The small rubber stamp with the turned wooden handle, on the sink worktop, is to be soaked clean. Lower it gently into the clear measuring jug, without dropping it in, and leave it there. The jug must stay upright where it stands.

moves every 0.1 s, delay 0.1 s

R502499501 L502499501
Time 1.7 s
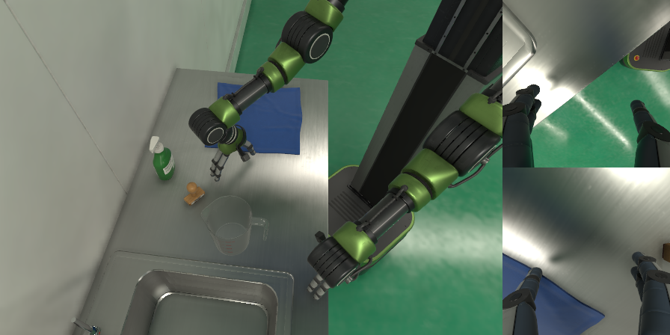C555 R485715402500600500421500439126t500425646i512574647m488574647e536629441 L553715314500600500579500561126t500575645i512426647m488426647e603629353

R502498500500498499500 L504499497500499500500
R503497498500494498500t500501500i500499500m500499500 L509499491500497501500
R505495497500489495500t500503501i500498501m500498501 L516499481499495501500
R508493496500484493500t500512504i500491503m500491503 L523499473499492501500
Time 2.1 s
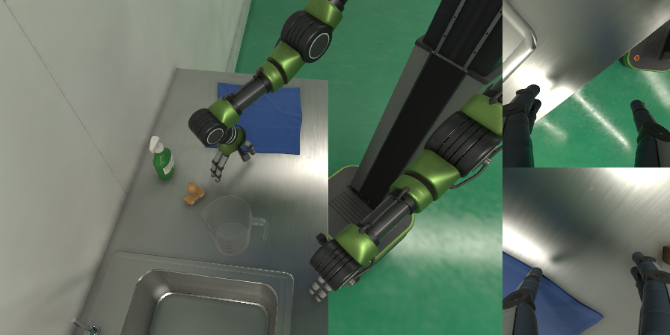C555 R485715402502600500423501436126t500426646i512573647m488573647e536628440 L554715313500600500578500562126t500575645i512426647m488426647e604629353

R510490495499481491500t500504500i500496500m500496500 L528499467499490501500
R511488495499479490500t500503499i500497499m500497499 L532499464499489501500
R511487495499478490500i500500498m500500498 L533500464499489501500
R512486497499478489500t500502499i500498499m500498499 L534500466499490501500
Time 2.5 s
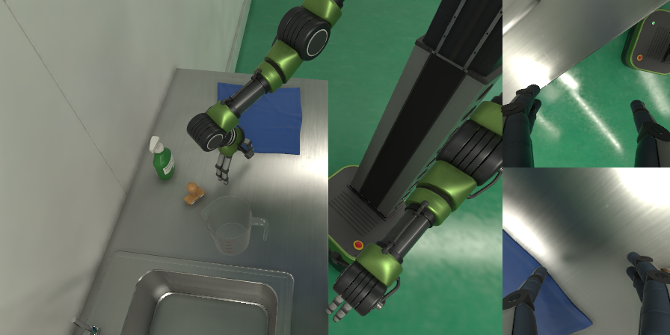C555 R488712400512599501439508421118t500432647i512567647m488567647e533623436 L563715302499600499571502571126t500575645i512426647m488426647e608629348

R512485498499478489500t500503499i500497499m500497499 L532499470499491501500
R511484498498478489500t500504500i500495500m500495500e488470481 L530499475499492500500
R511483499498478490500t500508500i500494500m500494500e492477484 L525499480499493500500
R510482499497478490500t500509501i500493501m500493501e499489490 L520499485499494500500
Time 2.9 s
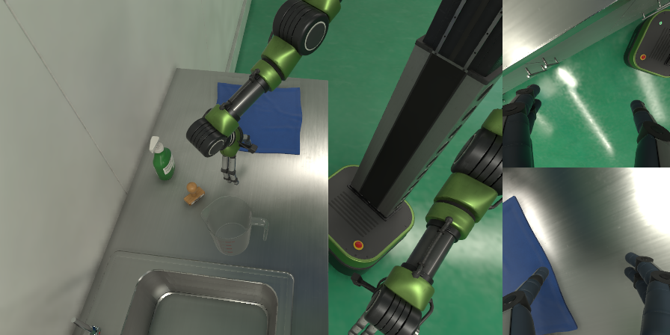C555 R491708398524597504462513408110t500436646i512563647m488563647e529614430 L573716291498600498563503578126t500575645i512426647m488426647e614629343

R509482499497478490500t500502500i500497500m500497500e503496494 L514498490
R507483499496478490500t500504500i500495500m500495500e502496494
R504484499496478491500t500506500i500494500m500494500e500489491
R502484498495478492500t500509501i500494501m500494501e502495494
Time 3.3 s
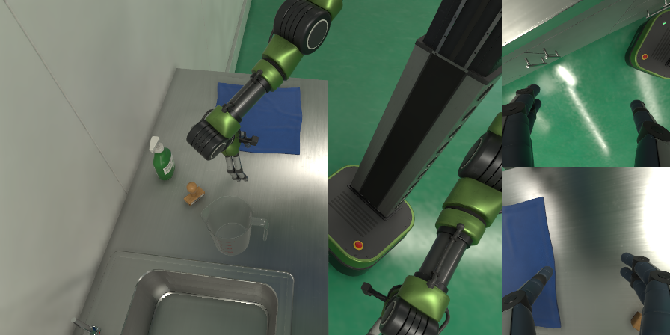C555 R494703396533594508488512401097t500442646i512557647m488557647e529611427 L577716288498600498560503580126t500575645i512426647m488426647e616629341

R499484497494477494500t500501500i500498500m500498500e507508499
R497485496493477495500t500506499i500491499m500491499e512516503
R495485496493477497500t500508499i500491499m500491499
R493485495492477499500t500509499i500489499m500489499
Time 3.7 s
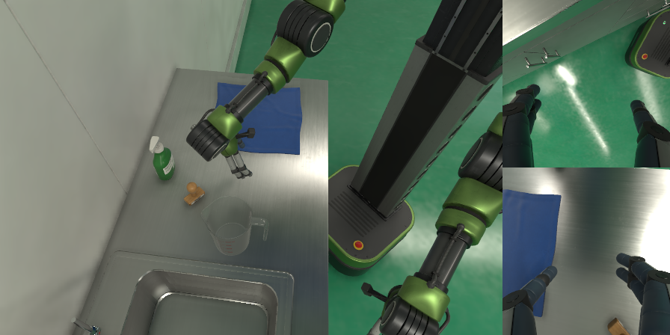C555 R493698394538592511515505401083t500450646i512549647m488549647e532613427 L577716288498600497560503580126t500575645i512426647m488426647e616629341

R491485494491478501500t500502500i500498500m500498500
R490484494490478503500t500510499i500491500m500491500
R489483494491478504500t500504500i500496500m500496500
R489482494491478505500t500505500i500494500m500494500
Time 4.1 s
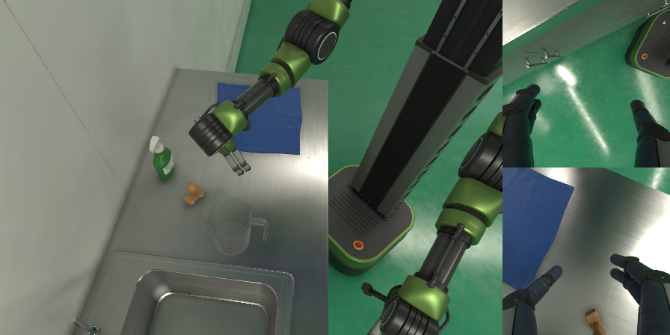C555 R490694392535593511537497407069t500456646i512543646m488543646e537621430 L577716288498600497560503580126t500575645i512426647m488426647e617629341

R488481494492478506500t500505500i500495500m500495500
R488480493492478507500i500495500m500495500
R487480492493477507500t500505500i500495500m500495500
R486480491494477506500t500505500i500495500m500495500
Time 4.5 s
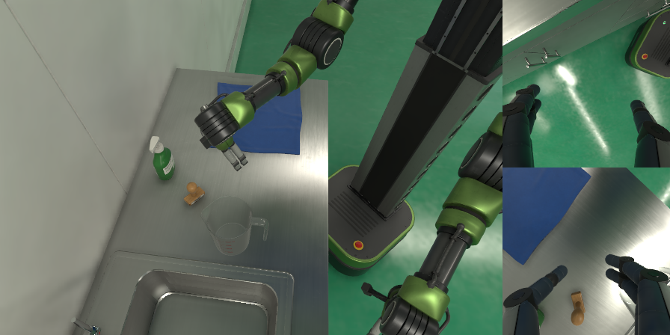C555 R485688389525596509562491422054t500464645i512535646m488535646e541627433 L577716288498600497560503580126t500575645i512426647m488426647e616629341

R484481490496476506500t500505500
R482482488497476506500t500514497i500490498m500490498
R480484486498476505500t500505499i500496499m500496499
R478486485499476505500t500497500i500501500m500501500
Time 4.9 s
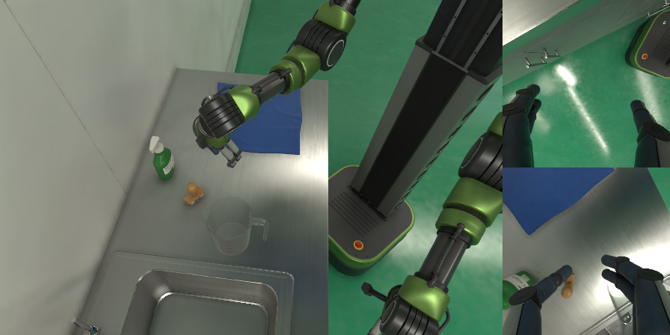C555 R479682385517598510581492442037t500474644i512528646m488528646e543629433 L577716288498600497560503580126t500575645i512426647m488426647e616629341

R476488485499476504500i500504501m500504501
R474490485499476504500t500495501
R471492486498477505500
R468494487496478505500
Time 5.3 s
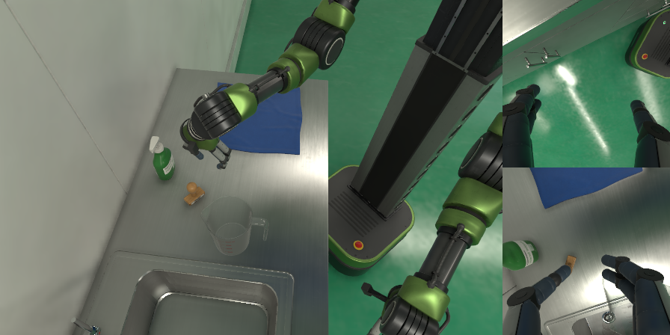C555 R470678379509599513594496467044t500469645i512530646m488530646e542626431 L577716288498600497560503580126t500575645i512426647m488426647e616629341

R468496491494481506500
R470497494491484506500
R475499498491488506500
R480499501491492505500
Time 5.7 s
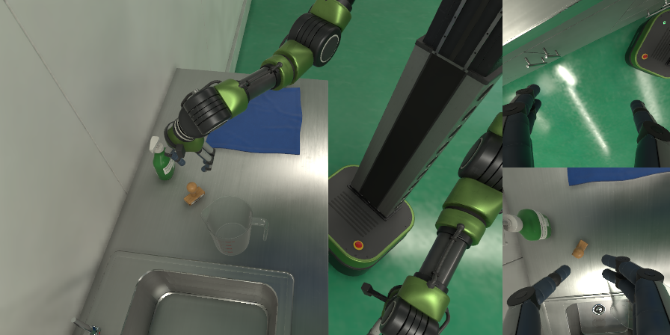C555 R460677376501600508599500488045t500468645i512530646m488530646e539623431 L577716288498600497560503580126t500575645i512426647m488426647e616629341

R487498502493495504500
hold
hold
R500500501
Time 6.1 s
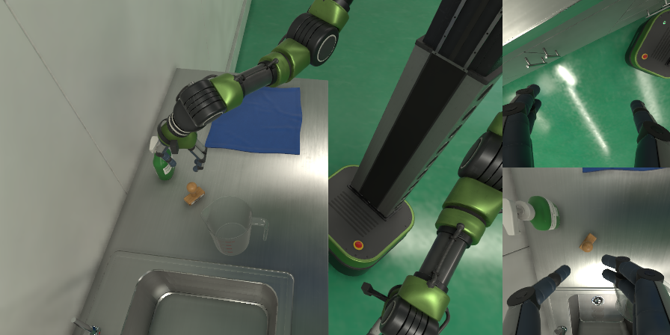C555 R455677375497600501600503494045t500468645i512530646m488530646e538625434 L577716288498600497560503580126t500575645i512426647m488426647e617629341

hold
hold
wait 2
R501498502 L502498502
R502498503 L502497503
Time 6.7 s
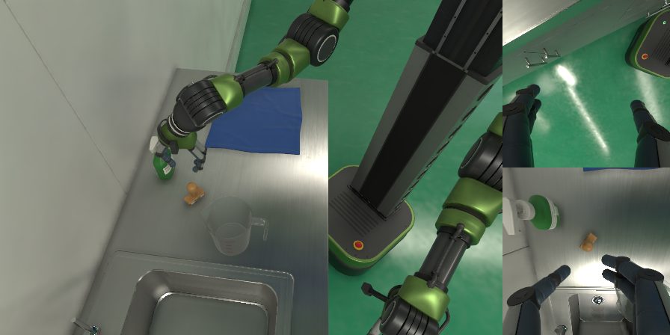C555 R455677375497600500600503494045t500468645i512530646m488530646e538626434 L577716288498600497560503580126t500575645i512426647m488426647e616629341

hold
hold
hold
hold
R500501501 L501500502
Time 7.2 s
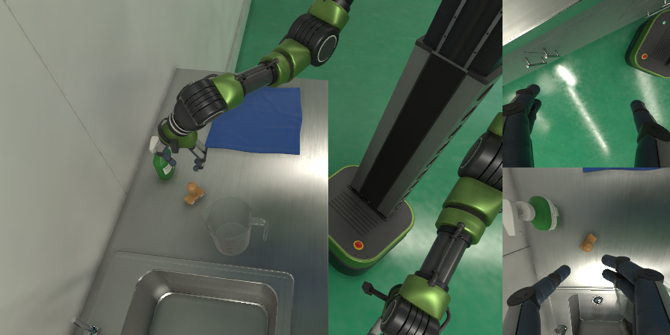C555 R455677376497600500600503494045t500468645i512530646m488530646e538626434 L577715288498600497560503580126t500575645i512426647m488426647e617630341

R500507501e497504498 L501506502e498505498
R501515502e497513498 L501515502e498514498
R501524502e498521498 L501524502e498521497
R501529501e498524498 L501529501e497522496
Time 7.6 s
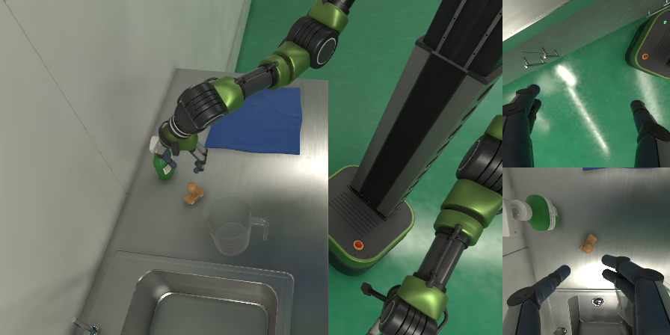C555 R455680376497600500600503494045t500468645i512530646m488530646e538628434 L578718288498600497560503580126t500575645i512426647m488426647e617632341

R500531501e498525498 L501530501e496522495
R501528501e498525498 L501527501e498524497
R501520502e498522498 L501519502e499525500
hold
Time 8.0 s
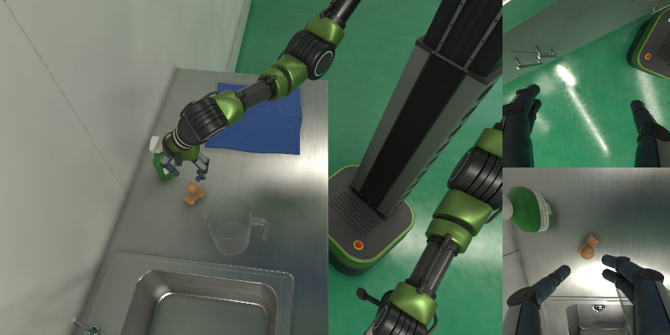C555 R455689376497600500600503494045t500468645i512530646m488530646e538637434 L577728288498600498560503580126t500575645i512426647m488426647e617640341

L501502502
hold
hold
hold
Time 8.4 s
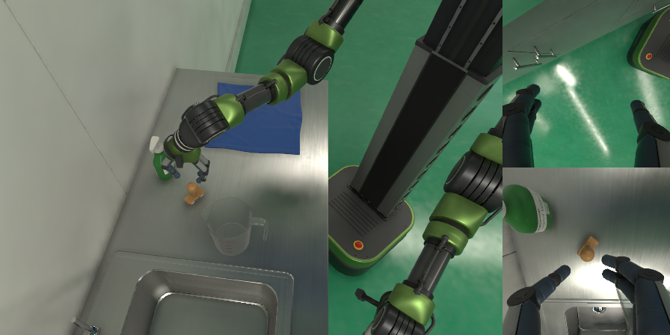C555 R455692376497600500600503494045t500468645i512530646m488530646e538641434 L578730288498600497560503580126t500575645i512426647m488426647e617645342

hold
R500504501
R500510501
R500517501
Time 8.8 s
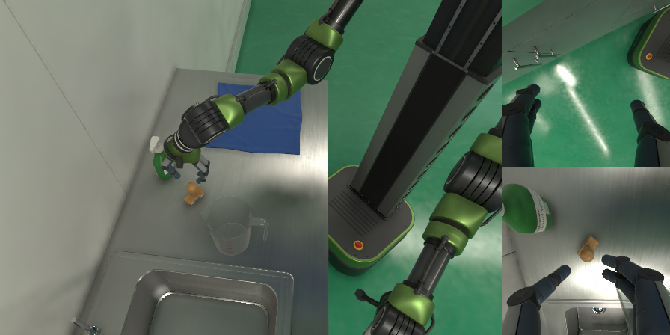C555 R455693376497600500600503494045t500468645i512530646m488530646e538641434 L577730288498600497560503580126t500575645i512426647m488426647e617645341

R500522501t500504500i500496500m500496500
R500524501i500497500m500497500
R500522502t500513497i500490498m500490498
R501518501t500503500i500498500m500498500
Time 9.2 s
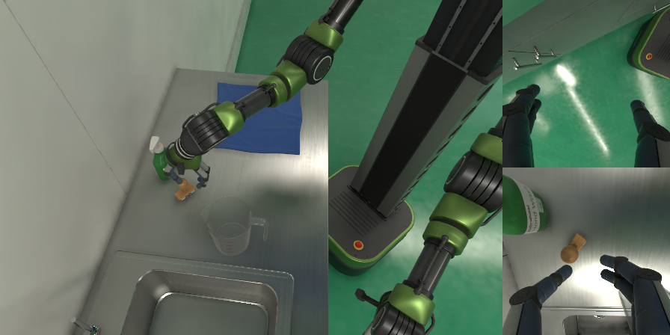C555 R455700376497600500600503494039t500472645i512528646m488528646e538641434 L577730288498600497560503580126t500575645i512426647m488426647e617645341

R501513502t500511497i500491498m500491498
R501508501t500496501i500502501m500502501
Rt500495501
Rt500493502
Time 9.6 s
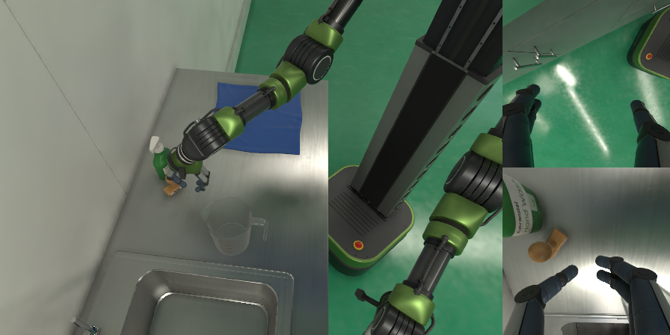C555 R455704376497600500600503494025t500480643i512522645m488522645e538640434 L577730288498600497560503580126t500575645i512426647m488426647e617645341

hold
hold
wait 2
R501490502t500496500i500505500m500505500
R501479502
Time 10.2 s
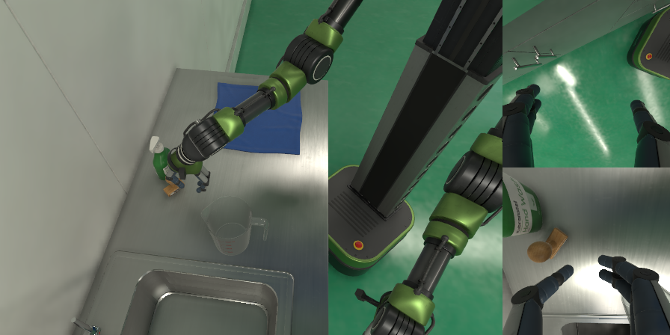C555 R455705376497600500600503494035t500473645i512525646m488525646e538640434 L577730288498600497560503580126t500575645i512426647m488426647e617645341

R500465504t500496500
R497458506
R486461512499500501500
R474470517499500502500
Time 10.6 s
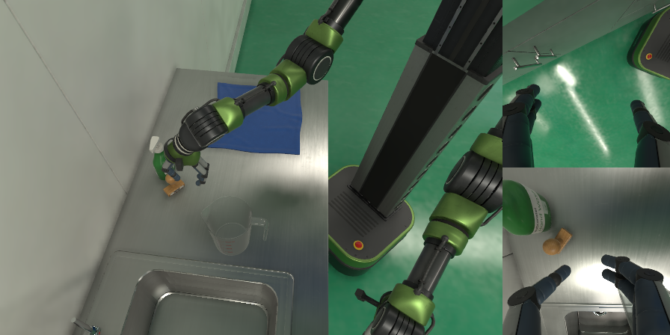C555 R454694377496600500600504494045t500469645i512530646m488530646e538641434 L578730288498600497560503580126t500575645i512426647m488426647e617645341

R468484520498500502500
R467495520498500503500
R473502517
R480505513499500502500
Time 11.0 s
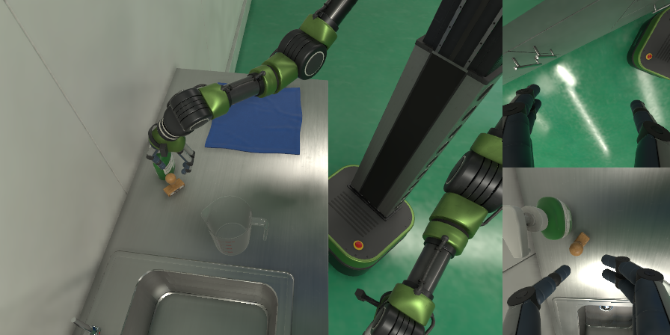C555 R444689382494600498600506494045t500468645i512530646m488530646e533638436 L577730288498600497560503580126t500575645i512426647m488426647e617645341

R489503508
hold
hold
hold
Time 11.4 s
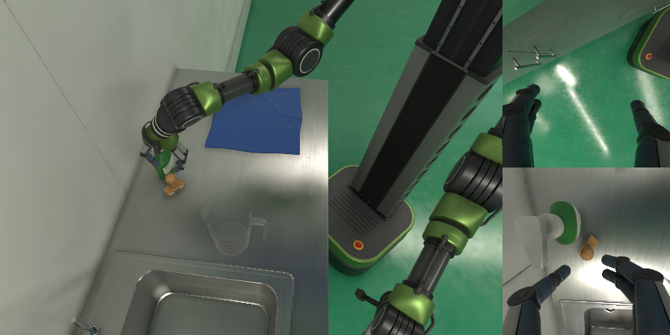C555 R439690384493600498600507494045t500468645i512530646m488530646e531637437 L577730288498600497560503580126t500575645i512426647m488426647e617645341

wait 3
R500505501
R499511500
R499520500
R499525501t500504500i500496500m500496500
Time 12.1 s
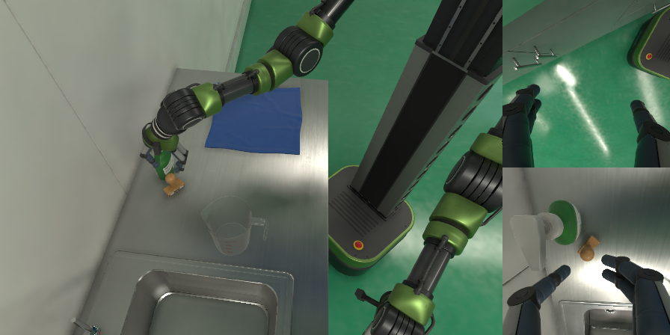C555 R439692384493600497600507494045t500468645i512530646m488530646e530636437 L577730288498600497560503580126t500575645i512426647m488426647e617645341

R499527501i500497500m500497500
R499524501t500514497i500490498m500490498
R500520501t500503500i500498500m500498500
R500515501t500511497i500491498m500491498
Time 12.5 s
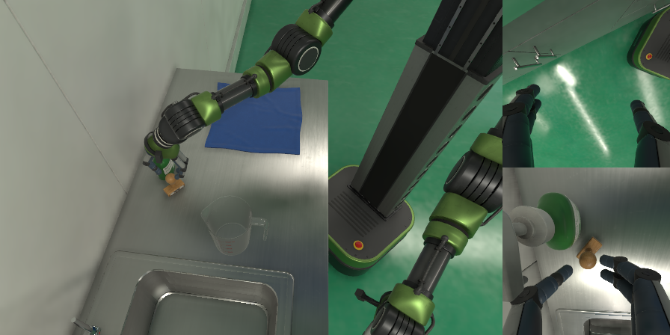C555 R438700384493600498600507494035t500474645i512526646m488526646e529634436 L577730288498600497560503580126t500575645i512426647m488426647e617645341

R501509501t500495501i500502501m500502501
R501504501t500495501
hold
hold
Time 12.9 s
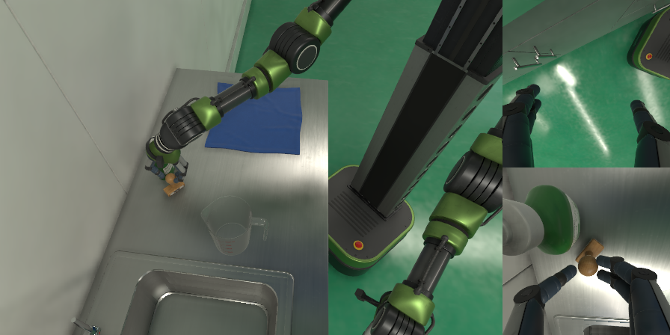C555 R438705384493600498600507494031t500476645i512524646m488524646e528633436 L577730288498600497560503580126t500575645i512426647m488426647e617645341

hold
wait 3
R502498502
hold
hold
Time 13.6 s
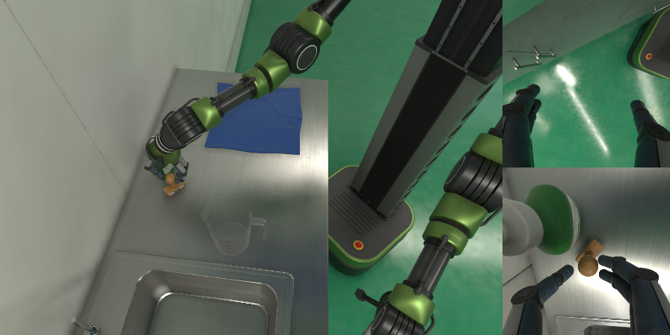C555 R438705384493600498600507494035t500473645i512525646m488525646e528633436 L577730288498600497560503580126t500575645i512426647m488426647e617645341

hold
Rt500504500i500496500m500496500
hold
Rt500504500i500495500m500495500
Rt500504500i500495500m500495500
Rt500504500i500496500m500496500
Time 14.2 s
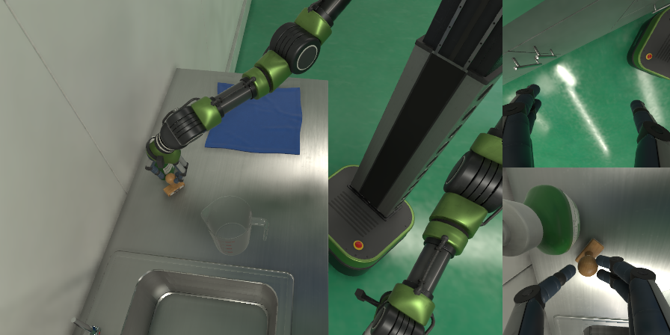C555 R438705384493600498600507494029t500476645i512522646m488522646e528633436 L577730288498600497560503580126t500575645i512426647m488426647e617645341

Rt500504500i500495500m500495500
Rt500504500i500495500m500495500
Rt500501500i500499500m500499500
Rt500504499i500497499m500498499
Rt500509497i500495498m500495498
Rt500511496i500492497m500492497
hold
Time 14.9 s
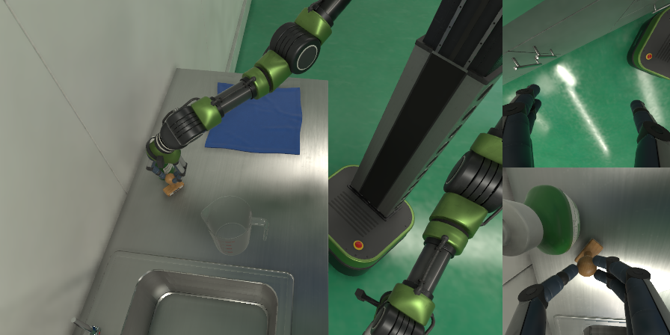C555 R438705384493600498600507494020t500480645i512518647m488517647e528633436 L577730288498600497560503580126t500575645i512426647m488426647e617645341

Rt500510496i500491497m500491497
hold
hold
R500488500
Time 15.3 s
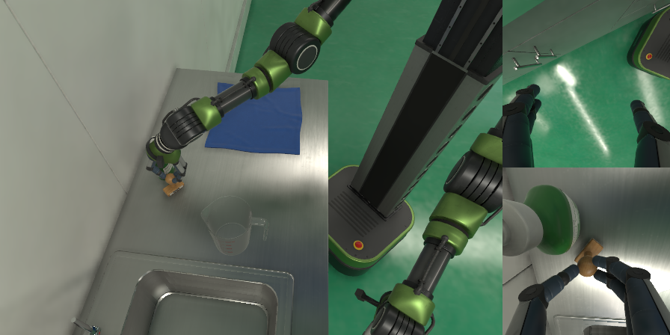C555 R438705384493600498600507494019t500482645i512517646m488517646e528633436 L577730288498600497560503580126t500575645i512426647m488426647e617645341

R499477497500501501500
R500462490
R503452482501501502500
R508445473501501502500
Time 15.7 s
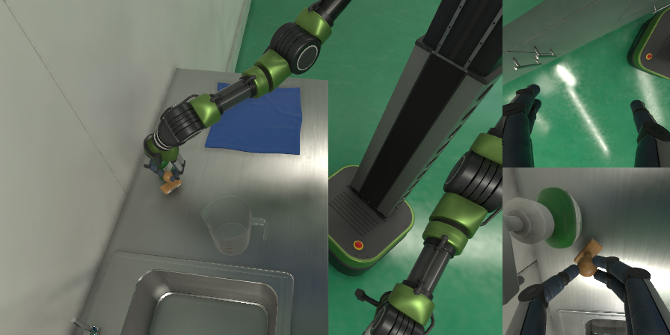C555 R438699382492600498599508493018t500482645i512517646m488517646e529633435 L577730288498600497560503580126t500575645i512426647m488426647e617645341

R513444466
R519447460500502501500
R523449457500502501500
R527452456
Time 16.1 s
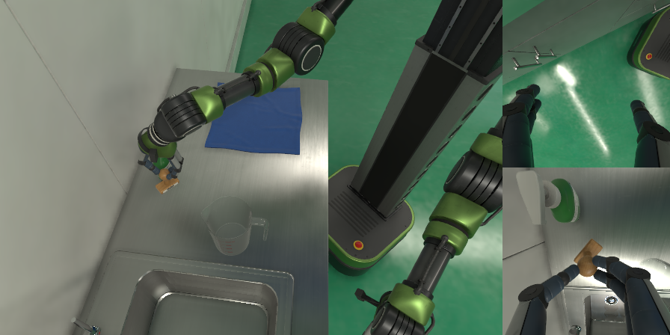C555 R440683374490599498599510493018t500482645i512517646m488517646e530629429 L577730288498600497560503580126t500575645i512426647m488426647e617645341

R530453456500501501500
R533455458499501500500
R537457461
R544464471500499496500
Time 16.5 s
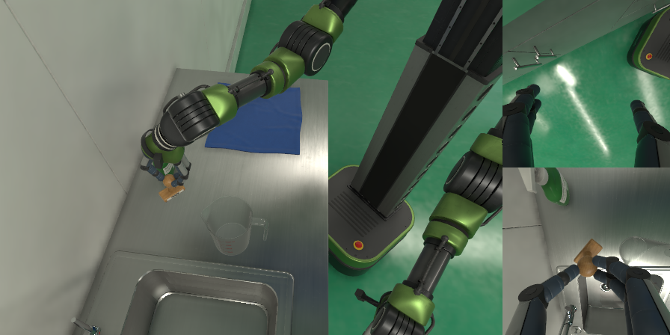C555 R449668359489599498599511491018t500482645i512517646m488517646e533622420 L577730288498600497560503580126t500575645i512426647m488426647e617645341

R552474481500498495500
R556490486501498495500
R556504487
R551511486501499499500
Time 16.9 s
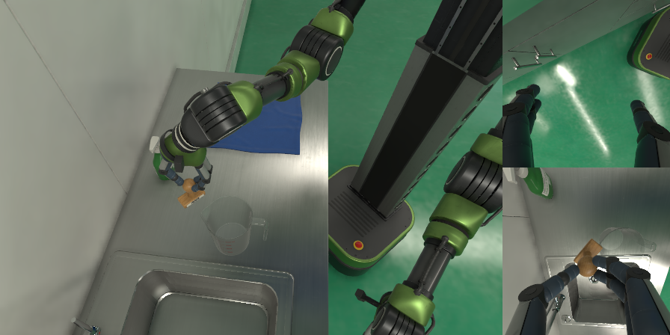C555 R466656348493600498599507492018t500482645i512517646m488517646e539623416 L578730288498600497560503580126t500575645i512426647m488426647e617645341

R543512486501499499500
R534510489502499498500
R524509494502499497500
R514505498501499497500
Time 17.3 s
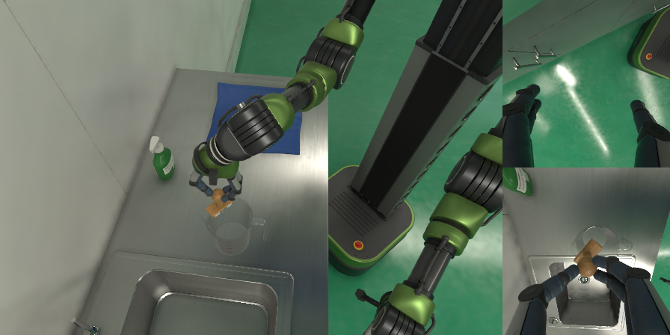C555 R480660344494600499600506493018t500482645i512517646m488517646e547628414 L578730288498600497560503580126t500575645i512426647m488426647e617645341

R507502500
hold
hold
R501499502
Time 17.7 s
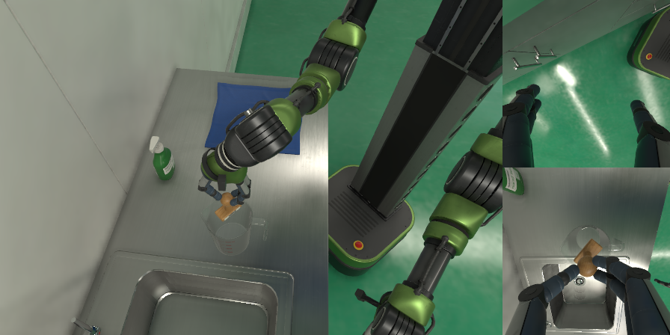C555 R485662342496600500600504494018t500482645i512517646m488517646e548628413 L577730288498600497560503580126t500575645i512426647m488426647e617645341

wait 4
R499499503
hold
hold
hold
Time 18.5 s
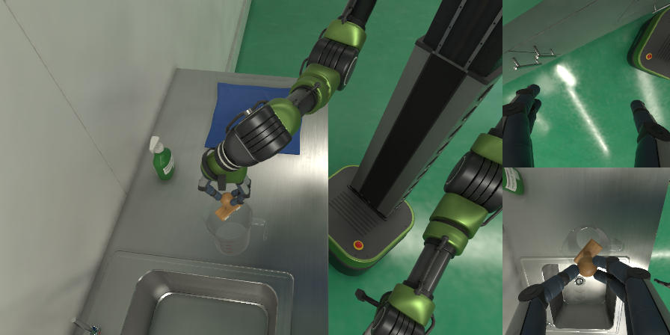C555 R485662342497600500600503494018t500482645i512517646m488517646e548628414 L578730288498600497560503580126t500575645i512426647m488426647e617645341

R499505501
R497513501500501500500
R497523501
R498531502500502500500
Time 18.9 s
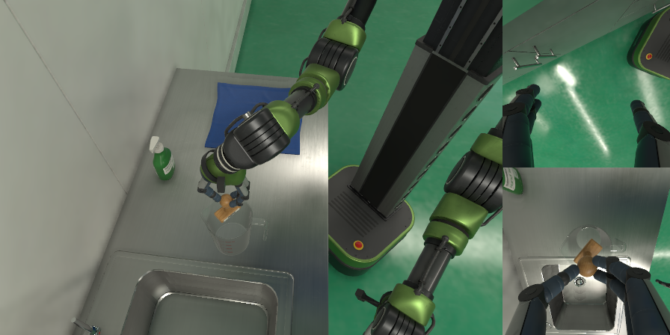C555 R484665342497600500600503494018t500482645i512517646m488517646e548628414 L578730288498600497560503580126t500575645i512426647m488426647e617645341

R499537502
R500541502
R501541502t500509498
R501539502
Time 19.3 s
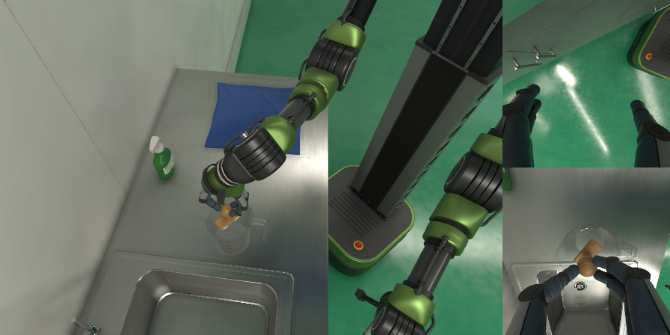C555 R483677342497600501600503492018t500482645i512517646m488517646e548629414 L578730288498600497560503580126t500575645i512426647m488426647e617645341

R501534502
R501529502
R501523502
R501517502
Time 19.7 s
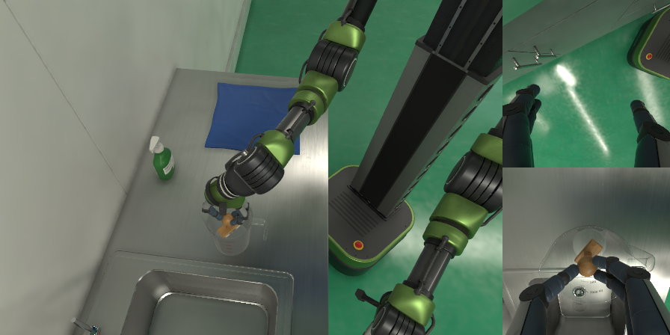C555 R484689342497600501600503492018t500482645i512517646m488517646e548630415 L578730288498600497560503580126t500575645i512426647m488426647e617645341

R501510502
hold
hold
hold
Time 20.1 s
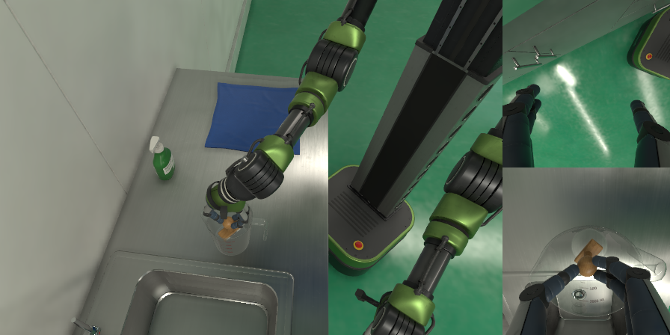C555 R484692342497600501600503492018t500482645i512517646m488517646e548630415 L578730288498600497560503580126t500575645i512426647m488426647e617645341

hold
R500499502
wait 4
R501501502
R501503502
R500505502
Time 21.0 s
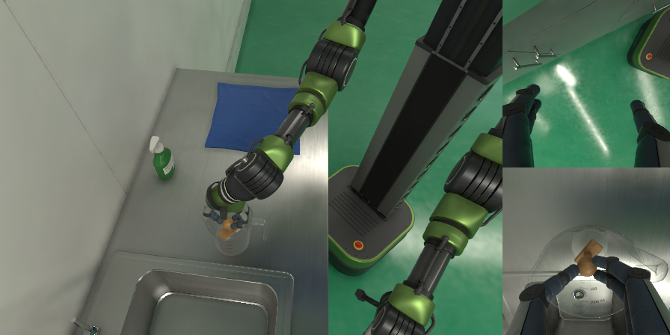C555 R484693342497600501600503492018t500482645i512517646m488517646e548630415 L578730288498600497560503580126t500575645i512426647m488426647e617645341

R500506502
R500506503
R501506503
R501506503
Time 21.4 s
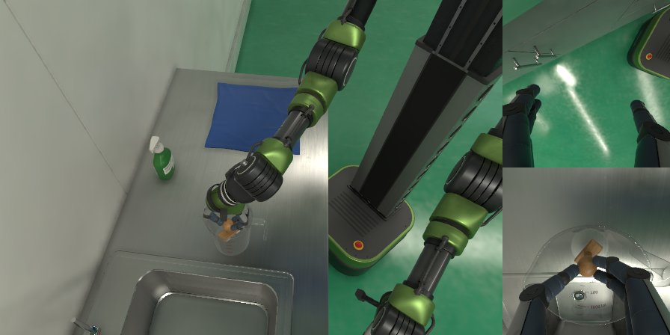C555 R483695342497600501600503492018t500482645i512517646m488517646e548629414 L578730288498600497560503580126t500575645i512426647m488426647e617645341

R501506502
R501505502
R501505502
R501506502
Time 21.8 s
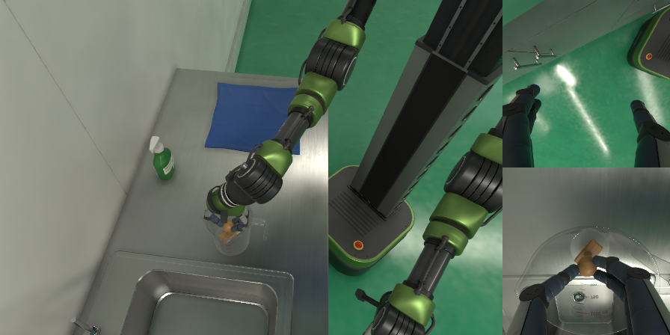C555 R483697342497600501600503492018t500482645i512517646m488517646e548628414 L578730288498600497560503580126t500575645i512426647m488426647e617645341

R501506502
R501506503
R501505503
R501505503
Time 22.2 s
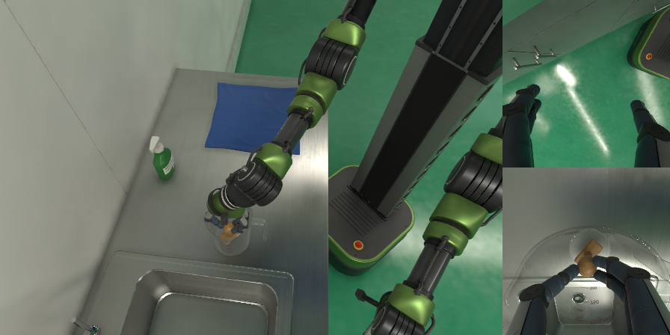C555 R483700342497600501600503492018t500482645i512517646m488517646e547627413 L578730288498600497560503580126t500575645i512426647m488426647e617645341

R501505502
R501506502
R501506503
R501506503
